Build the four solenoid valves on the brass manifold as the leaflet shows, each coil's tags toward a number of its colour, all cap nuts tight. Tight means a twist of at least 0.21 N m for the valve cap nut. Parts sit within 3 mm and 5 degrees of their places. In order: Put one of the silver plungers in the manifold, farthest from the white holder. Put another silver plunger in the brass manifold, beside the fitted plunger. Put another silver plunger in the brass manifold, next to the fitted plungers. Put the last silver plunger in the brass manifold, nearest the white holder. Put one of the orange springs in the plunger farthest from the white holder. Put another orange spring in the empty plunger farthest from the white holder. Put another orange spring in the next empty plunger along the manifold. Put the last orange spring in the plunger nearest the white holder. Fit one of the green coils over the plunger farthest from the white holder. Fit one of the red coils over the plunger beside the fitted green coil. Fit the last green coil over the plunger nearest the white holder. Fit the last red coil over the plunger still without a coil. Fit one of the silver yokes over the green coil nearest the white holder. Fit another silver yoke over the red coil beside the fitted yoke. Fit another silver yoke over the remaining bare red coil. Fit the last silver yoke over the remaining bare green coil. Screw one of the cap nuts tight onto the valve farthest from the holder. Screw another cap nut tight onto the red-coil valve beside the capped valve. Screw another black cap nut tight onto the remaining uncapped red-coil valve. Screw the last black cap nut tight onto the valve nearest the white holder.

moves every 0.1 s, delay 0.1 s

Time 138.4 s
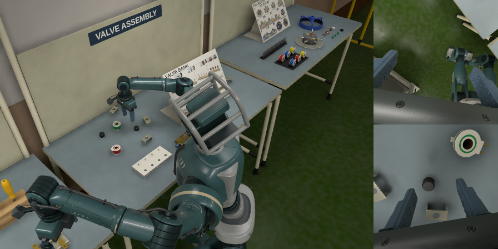C541 R419785591500600500418500557060e492739593 L413715375500600499515501599110e484680360

R473510510500449501500
R475510510501453501500
R479509508501465501500
R483509507500479501500
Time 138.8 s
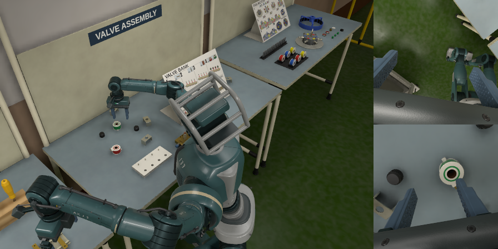C541 R409789595500600500400500496060e483740589 L413715375500600499515501599110e484680360

R489508504500491500500
R494507502
R497505501
R499504501
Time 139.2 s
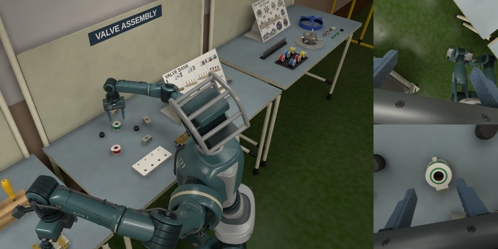C541 R404792597501600500403501477060e477741584 L413715375500600499515501599110e484680360

hold
hold
hold
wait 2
R501500500
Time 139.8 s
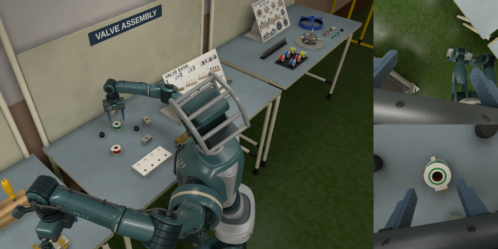C541 R404793597500600500403500477060e477741584 L413715375500600499515501599110e484680360

hold
hold
hold
R499505494500496500500e501499500
R497510489500493500500
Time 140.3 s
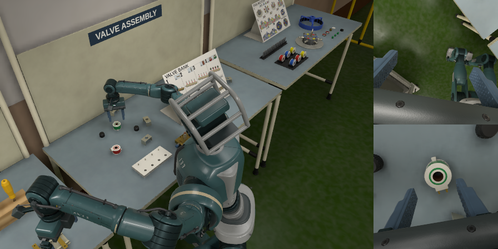C541 R404793597500600500403500477060e478741585 L413715375500600499515501599110e484680360

R498514491500495500500
R499516497
R500516500
R500514500500500501492
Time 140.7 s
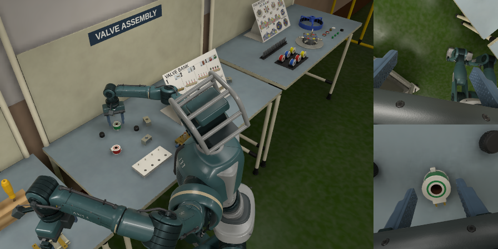C541 R403800594500600500404501471060e477743584 L413715375500600499515501599110e484680359

R500509500
R500504500500500500480
hold
hold
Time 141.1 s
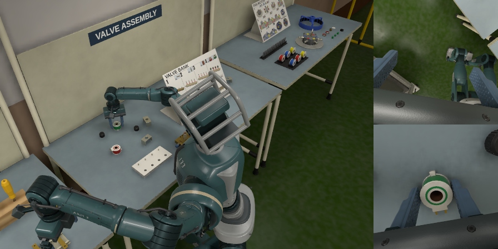C541 R403803594500600500404500471043e478745584 L413715375500600499515501599110e484680359

hold
R500499500
R500493500
R501483499
R510472493
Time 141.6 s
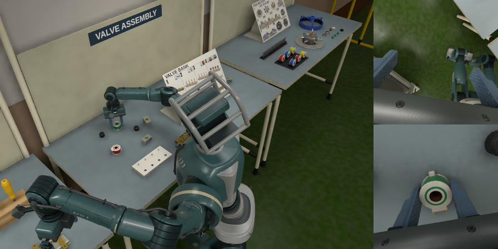C541 R403801594500600500404500471043e478743584 L413715375500600499515501599110e484680359

R522465485
R536469476e533489522
R545476469e539491522
R550482466e540494519
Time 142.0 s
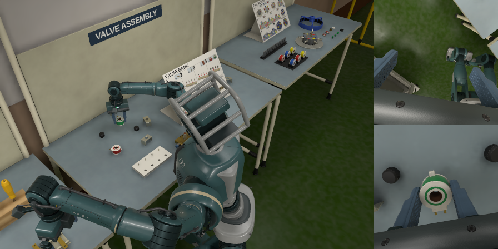C541 R412789588499600501404499471043e487740591 L413715375500600499515501599110e484680360

R550484466e537494515
R550484466
R547484467
R538487474500500499500
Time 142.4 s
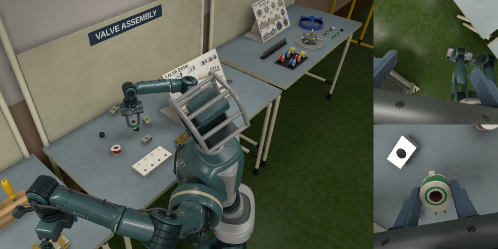C541 R435781571499600500404499471043e506737598 L413715375500600499515501599110e484680360

R527490482
R513496490
R504501497
hold
